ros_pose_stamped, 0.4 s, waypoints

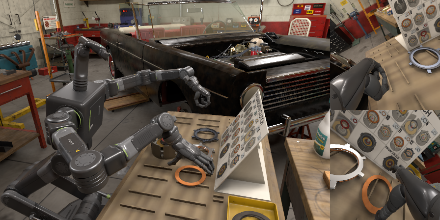R 588 -235 52, 1 -2 -100, 99 -16 1, 96, tips 15 -36 107, 21 129 107, 4 130 108, -13 129 106, -32 121 88. L 649 279 94, -4 -24 -97, -99 16 0, 0, tips 17 -41 106, 20 -50 107, 7 -44 68, -10 -42 60, -22 -41 54. Base. Camera 589 -1014 642, -11 91 -40, 99 11 -3
right_pose: {position: {x: 0.5876, y: -0.2350, z: 0.0520}, orientation: {x: 0.760, y: 0.649, z: -0.002, w: 0.010}}
right_gripper: {position: 0.0960}
right_thumb: {thumb_x: 0.0148, thumb_y: -0.0358, thumb_z: 0.1071}
right_index: {index_x: 0.0210, index_y: 0.1292, index_z: 0.1075}
right_middle: {middle_x: 0.0040, middle_y: 0.1296, middle_z: 0.1084}
right_ring: {ring_x: -0.0127, ring_y: 0.1286, ring_z: 0.1058}
right_little: {little_x: -0.0315, little_y: 0.1213, little_z: 0.0879}
left_pose: {position: {x: 0.6491, y: 0.2790, z: 0.0940}, orientation: {x: 0.642, y: -0.757, z: 0.079, w: 0.091}}
left_gripper: {position: 0.0000}
left_thumb: {thumb_x: 0.0173, thumb_y: -0.0411, thumb_z: 0.1059}
left_index: {index_x: 0.0198, index_y: -0.0496, index_z: 0.1070}
left_middle: {middle_x: 0.0069, middle_y: -0.0444, middle_z: 0.0677}
left_ring: {ring_x: -0.0097, ring_y: -0.0416, ring_z: 0.0601}
left_little: {little_x: -0.0215, little_y: -0.0406, little_z: 0.0543}
base: {forward: 0.0000, left: 0.0000, turn_left: 0.000}

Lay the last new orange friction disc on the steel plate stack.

right_pose: {position: {x: 0.5881, y: -0.2349, z: 0.0477}, orientation: {x: 0.760, y: 0.649, z: -0.002, w: 0.010}}
right_thumb: {thumb_x: 0.0149, thumb_y: -0.0296, thumb_z: 0.1120}
right_index: {index_x: 0.0210, index_y: 0.1261, index_z: 0.1101}
right_middle: {middle_x: 0.0039, middle_y: 0.1275, middle_z: 0.1102}
right_ring: {ring_x: -0.0126, ring_y: 0.1230, ring_z: 0.1109}
right_little: {little_x: -0.0283, little_y: 0.1193, little_z: 0.0899}
left_pose: {position: {x: 0.6491, y: 0.2787, z: 0.0941}, orientation: {x: 0.642, y: -0.757, z: 0.079, w: 0.091}}
left_thumb: {thumb_x: 0.0181, thumb_y: -0.0435, thumb_z: 0.1047}
left_index: {index_x: 0.0200, index_y: -0.0481, index_z: 0.1063}
left_middle: {middle_x: 0.0069, middle_y: -0.0441, middle_z: 0.0671}
left_ring: {ring_x: -0.0097, ring_y: -0.0415, ring_z: 0.0595}
left_little: {little_x: -0.0212, little_y: -0.0406, little_z: 0.0536}
base: {forward: 0.0000, left: -0.0001, turn_left: 0.000}
